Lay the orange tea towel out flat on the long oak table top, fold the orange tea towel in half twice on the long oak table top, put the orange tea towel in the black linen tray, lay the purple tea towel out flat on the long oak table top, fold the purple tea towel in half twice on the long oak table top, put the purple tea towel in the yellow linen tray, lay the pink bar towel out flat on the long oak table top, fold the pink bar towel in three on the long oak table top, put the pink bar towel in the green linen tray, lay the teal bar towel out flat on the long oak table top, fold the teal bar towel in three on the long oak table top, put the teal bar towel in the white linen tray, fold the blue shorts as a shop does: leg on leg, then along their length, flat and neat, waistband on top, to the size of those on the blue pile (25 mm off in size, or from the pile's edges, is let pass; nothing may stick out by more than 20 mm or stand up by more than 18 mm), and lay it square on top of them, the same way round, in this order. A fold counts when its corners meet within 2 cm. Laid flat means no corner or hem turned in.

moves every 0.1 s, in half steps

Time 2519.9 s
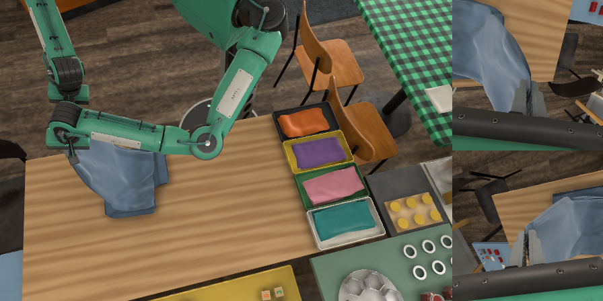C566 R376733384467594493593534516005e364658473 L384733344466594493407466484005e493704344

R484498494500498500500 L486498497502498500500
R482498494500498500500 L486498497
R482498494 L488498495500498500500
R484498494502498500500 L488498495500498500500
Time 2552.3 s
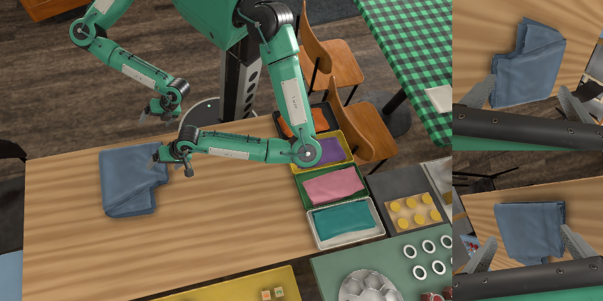C566 R439773396449585488583553520099e389711451 L451772349448585488417447481100e571723346

hold
hold
R500498504
hold
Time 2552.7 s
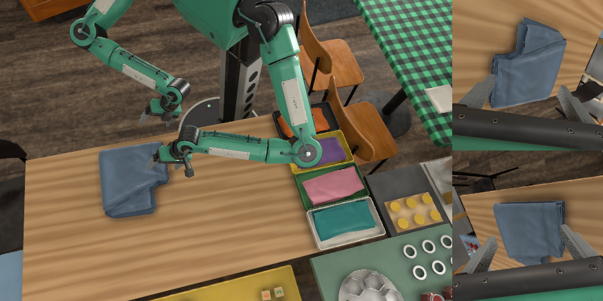C566 R439773396449585488583553520099e389711450 L451772349448585488417447481100e571723346

hold
R502502502e500504498 L502502504e496506498
R502514502e500516498 L502514504e496518498
R500530502e500530500 L500530502e496532498
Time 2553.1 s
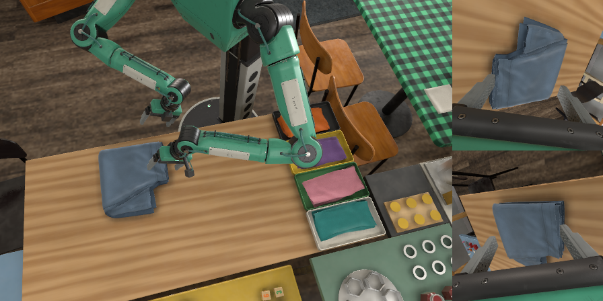C566 R439774396449585488583553520099e389712450 L451774349448585488417447481100e571725346

R500544502e500542500 L500542502e496542500
R500554504e502548502 L500552502e496550502
R500550504e500548502 L500550502e496548502
R500544504e500544500 L500544504e496546500
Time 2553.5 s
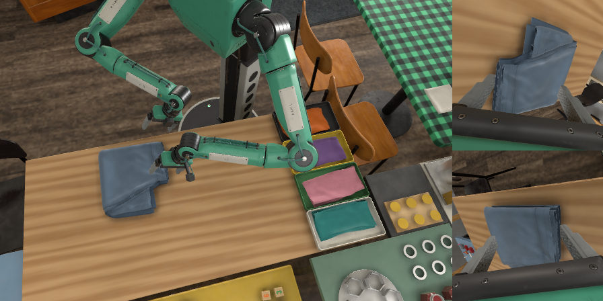C566 R439785396449585488583553520099e390722450 L451785349449585488417447481100e571734346

R500542502e500544500 L500540504e496546500
R500540502e500544500 L500540504e496546500
R500534502e498540500 L500534502e496542498
R500522502e498530498 L502522502e496534496
